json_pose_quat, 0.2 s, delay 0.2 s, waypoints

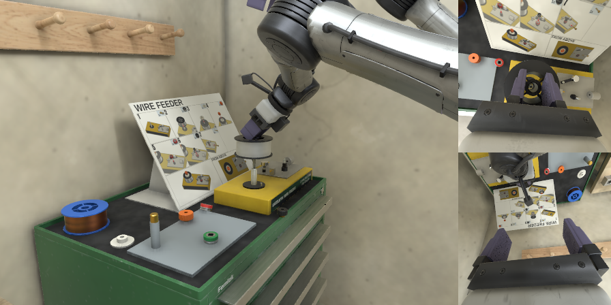R 553 -99 483, 34 -1 -94, 0 100 -1, 94. L 607 -138 189, 70 -2 -71, -3 -100 0, 30. Base. Camera 208 663 351, 49 -84 -23, -86 -50 -1
{"right": {"position": [0.553, -0.099, 0.483], "rotation": [0.173, -0.002, 0.985, -0.003], "gripper": 0.094}, "left": {"position": [0.607, -0.138, 0.189], "rotation": [0.004, 0.925, -0.012, 0.379], "gripper": 0.030}, "base": [0.000, 0.000, 0.000]}

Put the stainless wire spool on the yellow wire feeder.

{"right": {"position": [0.554, -0.099, 0.484], "rotation": [0.170, -0.002, 0.985, 0.001]}, "left": {"position": [0.606, -0.139, 0.177], "rotation": [0.003, 0.925, -0.007, 0.380], "gripper": 0.021}}
